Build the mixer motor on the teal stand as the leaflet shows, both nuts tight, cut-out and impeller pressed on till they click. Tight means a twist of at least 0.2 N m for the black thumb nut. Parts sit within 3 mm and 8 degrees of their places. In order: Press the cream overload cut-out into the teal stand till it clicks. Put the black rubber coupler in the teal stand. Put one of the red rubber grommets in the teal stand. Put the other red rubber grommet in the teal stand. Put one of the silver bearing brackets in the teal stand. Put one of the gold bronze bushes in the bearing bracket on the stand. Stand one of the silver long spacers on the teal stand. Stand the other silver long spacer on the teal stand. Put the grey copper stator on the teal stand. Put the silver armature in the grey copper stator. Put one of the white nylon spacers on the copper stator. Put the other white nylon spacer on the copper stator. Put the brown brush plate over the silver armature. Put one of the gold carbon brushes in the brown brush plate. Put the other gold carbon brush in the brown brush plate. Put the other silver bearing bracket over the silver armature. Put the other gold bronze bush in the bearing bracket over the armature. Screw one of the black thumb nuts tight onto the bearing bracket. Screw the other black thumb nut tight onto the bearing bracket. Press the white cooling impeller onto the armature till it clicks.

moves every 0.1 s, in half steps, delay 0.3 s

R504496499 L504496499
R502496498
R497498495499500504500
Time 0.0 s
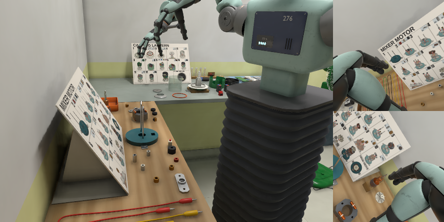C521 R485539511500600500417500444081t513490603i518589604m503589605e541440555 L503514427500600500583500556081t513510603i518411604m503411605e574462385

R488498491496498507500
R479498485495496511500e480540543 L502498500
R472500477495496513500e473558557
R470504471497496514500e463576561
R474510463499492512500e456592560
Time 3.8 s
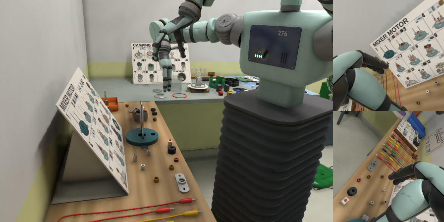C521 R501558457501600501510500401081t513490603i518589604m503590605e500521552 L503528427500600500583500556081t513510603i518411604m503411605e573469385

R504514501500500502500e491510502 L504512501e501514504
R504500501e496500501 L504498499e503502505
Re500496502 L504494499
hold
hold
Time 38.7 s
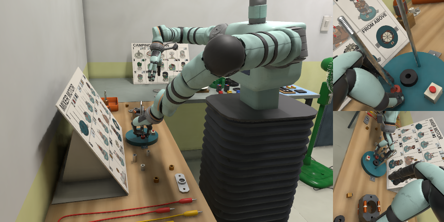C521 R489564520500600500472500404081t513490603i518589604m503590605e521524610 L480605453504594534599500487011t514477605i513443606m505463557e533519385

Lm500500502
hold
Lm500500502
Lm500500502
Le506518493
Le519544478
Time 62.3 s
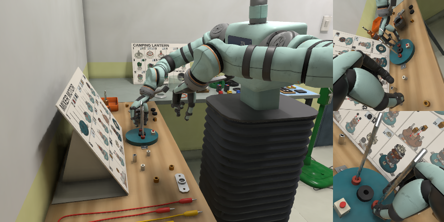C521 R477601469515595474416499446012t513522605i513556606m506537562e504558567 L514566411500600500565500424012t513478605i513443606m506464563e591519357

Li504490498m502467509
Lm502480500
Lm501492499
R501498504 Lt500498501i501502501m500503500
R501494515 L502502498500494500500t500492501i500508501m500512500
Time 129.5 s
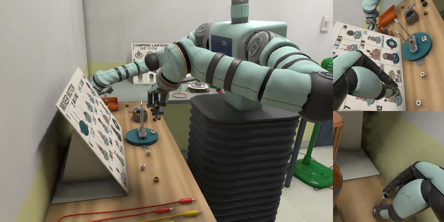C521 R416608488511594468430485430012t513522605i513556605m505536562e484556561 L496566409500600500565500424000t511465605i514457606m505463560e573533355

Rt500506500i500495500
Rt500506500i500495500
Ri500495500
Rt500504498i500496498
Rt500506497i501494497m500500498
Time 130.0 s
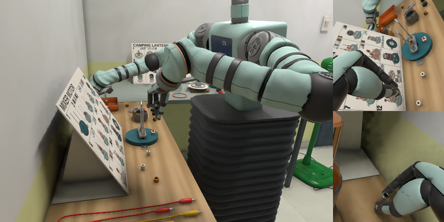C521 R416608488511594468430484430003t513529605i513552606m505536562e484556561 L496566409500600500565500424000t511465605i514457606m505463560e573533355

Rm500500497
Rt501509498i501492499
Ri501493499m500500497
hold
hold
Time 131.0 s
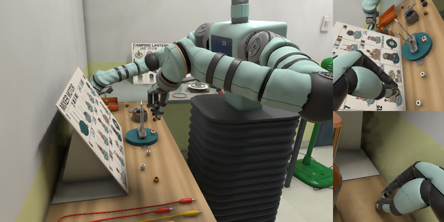C521 R415608488511594468430484430001t512530605i513550606m505536558e484556561 L496566409500600500565500424000t511465605i514457606m505463560e573533355

R504476501
R502458500
R502442502e488468516
R503434503e488462518
R504432501e489464514
R502432502
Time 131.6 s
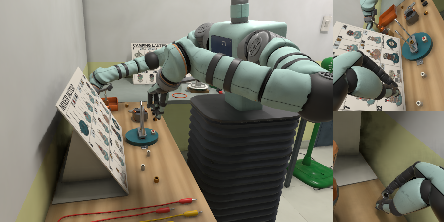C521 R416604487510594468430484431001t512530605i513550606m505536556e483553563 L496567409500600500565500424000t511465605i514457606m505463560e573533355

R502432502
R502430500
R502432500
R504432501
R503432503
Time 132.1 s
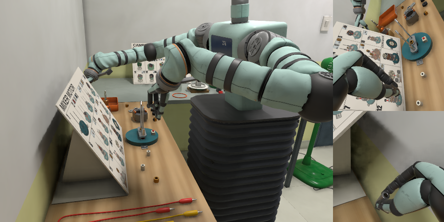C521 R416586488510594468430484431001t512530605i513550606m505536556e480543568 L496567409500600500565500424000t511465605i514457606m505463560e573533355

R508436502
R516442504500502500500
R533460508500504500500
R554480514500504500500
R578500520498506500500
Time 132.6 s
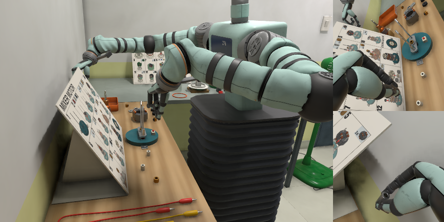C521 R416568488510594468430484431001t512530605i513550606m505536556e479534571 L496567409500600500565500424000t511465605i514457606m505463560e573533355

R596514522498508500500
R603522526500510498500
R605526524500510498500
R606526522500508498500
R606526522500508498500
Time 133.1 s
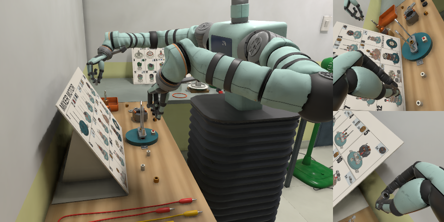C521 R430564491508594467426484434001t512530605i513550606m505536556e484530585 L496567409500600500565500424000t511465605i514457606m505463560e573533355

R605526524498508498500
R601526523498508498500
R584534519500508498500
R562540514500506498500
R534526506
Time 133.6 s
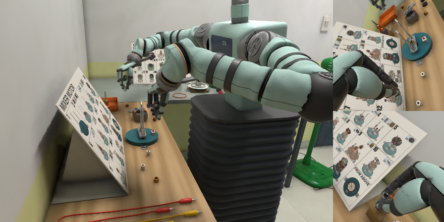C521 R461572497505594467420484443001t512530605i513550606m505536556e495532598 L496567409500600500565500424000t511465605i514457606m505463560e573533355

R512506503
hold
hold
hold
R502498500
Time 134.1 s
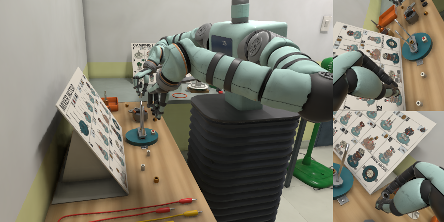C521 R475579500504594466417484446001t512530605i513550606m505536556e501538602 L496566409500600500565500424000t511465605i514457606m505463560e573533355

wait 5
B499500500
B491500500
B476500499
B464500498
B462501498
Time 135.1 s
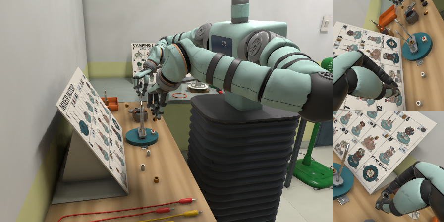C521 R475579500504594466417484446001t512530605i513550606m505536556e501538602 L496566409500600500565500424000t511465605i514457606m505463560e573533355

R510494502500502502500 B470501499
B485500499
R481506496
hold
hold
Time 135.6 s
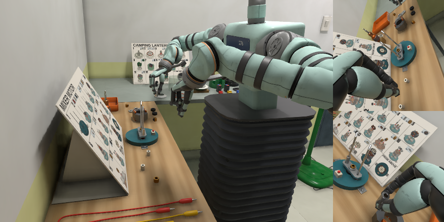C521 R493578505503594466417483447001t512530605i513550606m505536556e518538606 L514565413499600500565501424000t511465605i514457606m505463560e588532359

hold
hold
Rt502508498i501492497m500501499
hold
hold
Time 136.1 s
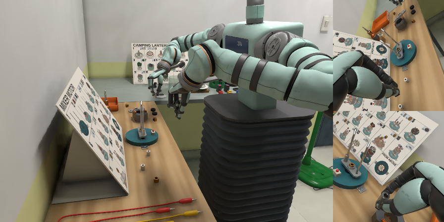C521 R491579504504594466416484447001t512530605i513550606m505536556e518538606 L511567413500600500565500424000t511465605i514457606m505463560e589533359

hold
hold
R504496499
R499492487
R491488469
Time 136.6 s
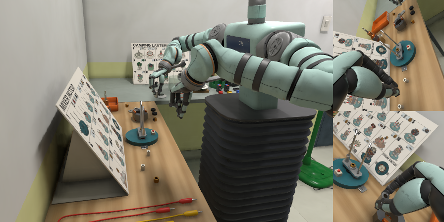C521 R491579504504594466417484447002t513530605i513550605m505537556e518538606 L512567413500600500565500424000t511465605i514457606m505463560e588533359

R478480444500500498500
R469472419
R466468406502500498500
R467466404
R466466406500500500500
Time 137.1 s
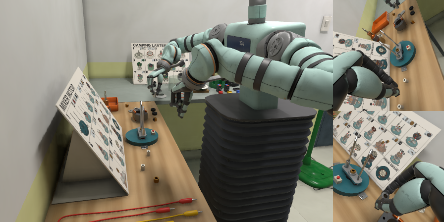C521 R489577497504594466416485447002t513530605i513550605m505537556e512540599 L512566413500600500565500424000t511465605i514457606m505463560e589533359

R470472415500500500500
R481490447
R492508480
R498508498498500500500
hold
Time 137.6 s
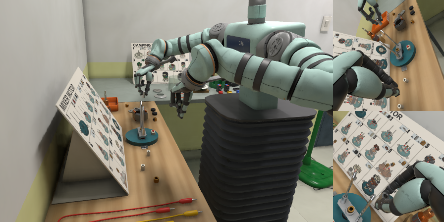C521 R479569471506595468416487446002t513530605i513550605m505537556e497541572 L512567413500600500565500424000t511465605i514457606m505463560e589533359

hold
hold
hold
hold
hold
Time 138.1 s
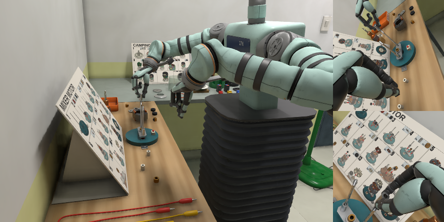C521 R478571469506595468416487446002t513530605i513550605m505537556e496542570 L512566413500600500565500424000t511465605i514457606m505463560e589533359

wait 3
R502498500502500498500
R502498502505500495500
R500496502506500493500t500508497
R500496502506500493500
hold
hold
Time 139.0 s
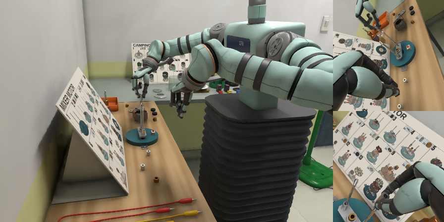C521 R478571468508595470416490446002t513530605i513550605m505537556e496541569 L512567413500600500565500424000t511465605i514457606m505463560e589533359

R502498502
hold
hold
hold
hold
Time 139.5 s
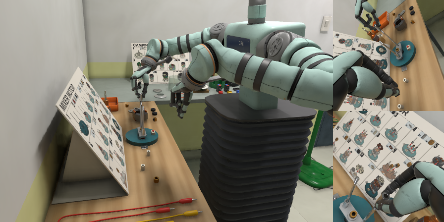C521 R478571469511595472416494446002t513530605i513550605m505537556e495540568 L512567413500600500565500424000t511465605i514457606m505463560e589533359

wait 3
R502498502502500498500
hold
R502500500500500498500
hold
R502502502
R502504502
R502502502
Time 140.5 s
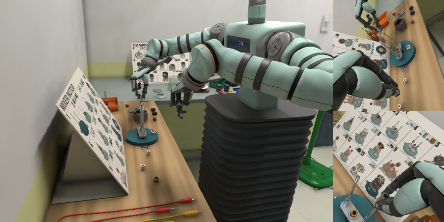C521 R478571468512596473416496446002t513530605i513550605m505537556e495540567 L512567413500600500565500424000t511465605i514457606m505463560e589533359

hold
hold
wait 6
R502506502
R502516502
R503532503
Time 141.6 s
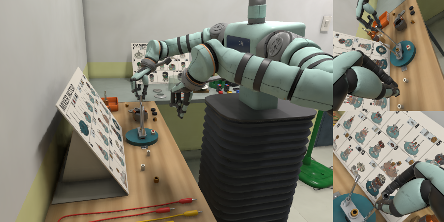C521 R477573468512596473416496446002t513530605i513550605m505537556e495541567 L512567413500600500565500424000t511465605i514457606m505463560e589533359

R503546503
R502554502
R500556502
R502556500
R503556503
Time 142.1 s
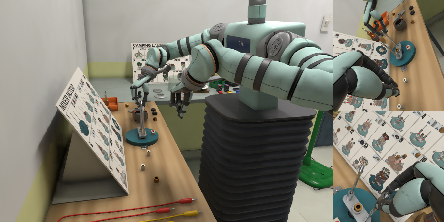C521 R478582468513596473416496446002t513530605i513550605m505537556e497545568 L512567413500600500565500424000t511465605i514457606m505463560e589533359

R502550502e511524498
R502542502
R502526502
R502512502t500506499i501495499
Rt500502500i500498500
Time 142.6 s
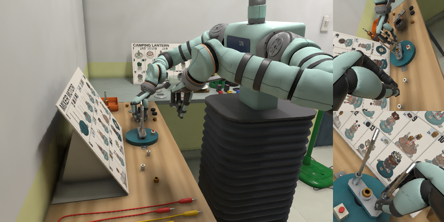C521 R478597468512596473416496446002t513529605i513550605m505537556e501554567 L512567413500600500565500424000t511465605i514457606m505463560e589533359

Rt500499500i500501500
hold
Rt500498499i500502499
Rt500497500i500502500
Rt500495500i499505500
Ri499503500m500500501
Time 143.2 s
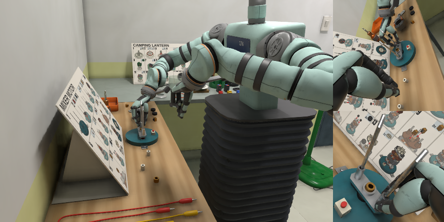C521 R478600469512596473416496446003t513528605i513551606m505537556e502557567 L512566413500600500565500424000t511465605i514457606m505463560e589533359

Rt500498500m500500502
Rm500501503
Rm500499505
R502486502m500499503
R502476502m500499503
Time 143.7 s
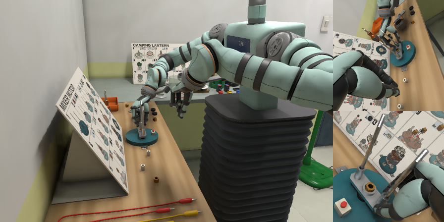C521 R478600469512596473416496446010t512523605i513555605m505537556e502557567 L512567413500600500565500424000t511465605i514457606m505463560e589533359

R502472502m500500502
R502474500
R502482500
hold
hold
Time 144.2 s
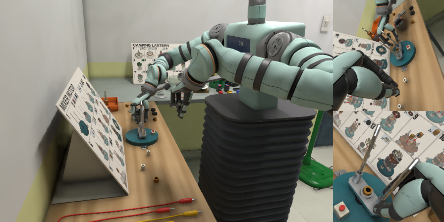C521 R478597469512596473416496446010t512524605i512555605m505536561e501555568 L512567413500600500565500424000t511465605i514457606m505463560e589533359

hold
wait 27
R502484502
R502468502
R502448502
R502434502
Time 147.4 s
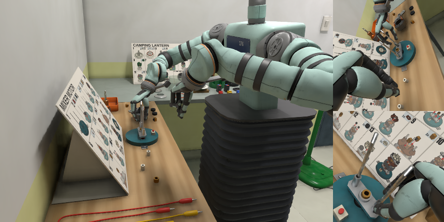C521 R478595468512596473416496446010t512524605i512555605m505537562e500554568 L512567413500600500565500424000t511465605i514457606m505463560e589533359

R502442502
R502462500
R502480502
R500492502
hold
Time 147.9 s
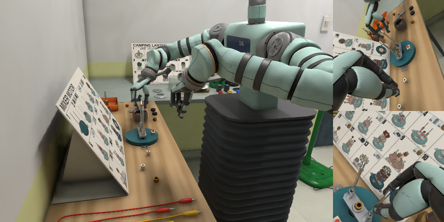C521 R478581468512596473416496446010t512524605i512555605m505537562e497547568 L512567413500600500565500424000t511465605i514457606m505463560e589533359

R502496502
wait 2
Rt500499500i500502501m500500502
Rt500491501i500511502m499501512
Rt500479501i502521501m499512529
Rt500471499i505527499m498537540
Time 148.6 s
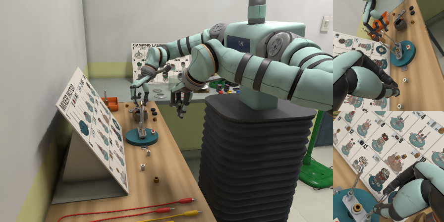C521 R478580468512596473416496446010t512524605i512555605m505537562e497545568 L512567413500600500565500424000t511465605i514457606m505463560e589533359

Rt500473497i504523497m500547531
Ri503514497m501542515
Ri504507498m502525502
hold
hold
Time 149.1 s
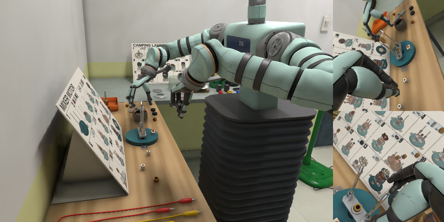C521 R477580468512596473416496446072t512494605i516585605m504573605e497545568 L512567413500600500565500424000t511465605i514457606m505463560e589533359

Ri501500500
R501500504502502500500t500508502i500492502m500496500
R501504515504502501500i500491501m500495500
R499508531505504503500t500507501i500493501
R496518554511508505500m500495500
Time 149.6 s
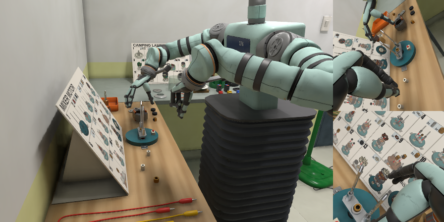C521 R477580469512596473416496446081t512489603i520589604m506590605e497545568 L512567413500600500565500424000t511465605i514457606m505463560e589533359

R494526572517510506500m500499500
R493532583519512506500t500505501i500497500m500497500
R493534587521512507500t501500500i500500499m500498500
R493534587521512507500i500501500
R493532583521512509500t500498499i500502500e517490541
